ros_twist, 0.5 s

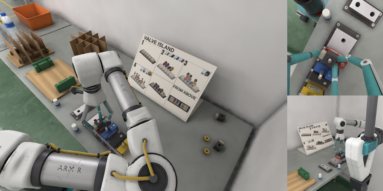R 353 -191 90, -2 0 -100, 100 0 -2, 32, tips 0 -48 200, 9 4 200, -8 4 200. Base. Camera 173 -570 696, 51 42 -75, 65 -76 2

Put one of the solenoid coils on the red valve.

twist: {linear: {x: 0.000, y: 0.000, z: 0.000}, angular: {x: 0.00, y: 0.00, z: 0.00}}
gripper: {position: 0.053}
thumb: {thumb_x: 0.000, thumb_y: -0.061, thumb_z: 0.002}
index: {index_x: 0.020, index_y: 0.023, index_z: 0.006}
middle: {middle_x: -0.021, middle_y: 0.022, middle_z: 0.006}
cmd_vel: {linear: {x: 0.000, y: 0.000}, angular: {z: 0.000}}
